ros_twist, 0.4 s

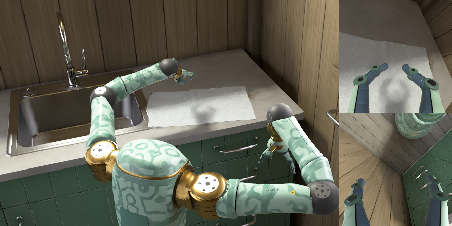R 302 -257 986, 0 0 -100, 0 100 0, 83, tips 0 -50 96, 0 49 97. L 616 208 1022, 77 4 -63, 38 -83 41, 18, tips 0 14 96, 0 -15 97. Camera -764 -604 1856, 71 47 -52, 51 -86 -7

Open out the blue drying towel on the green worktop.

right_twist: {linear: {x: 0.000, y: -0.002, z: 0.000}, angular: {x: 0.00, y: 0.00, z: 0.00}}
right_gripper: {position: 0.083}
right_thumb: {thumb_x: 0.000, thumb_y: 0.000, thumb_z: 0.000}
right_index: {index_x: 0.000, index_y: 0.000, index_z: 0.000}
left_twist: {linear: {x: -0.005, y: -0.211, z: -0.016}, angular: {x: 0.59, y: 0.03, z: -0.18}}
left_gripper: {position: 0.018}
left_thumb: {thumb_x: 0.000, thumb_y: 0.000, thumb_z: 0.000}
left_index: {index_x: 0.000, index_y: 0.000, index_z: 0.000}
